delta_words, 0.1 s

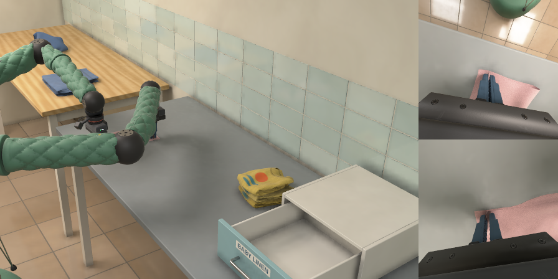R -242 1002 2025, 0 100 0, -84 0 -54, 8. L -458 1002 1901, 0 100 -1, -60 1 80, 2. Base. Camera 1020, 0 45 89, 100 -1 0

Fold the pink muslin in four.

R right 5 down 1 away 4 open 14 L right 4 near 5 tipaway 0 open 18 B500500500
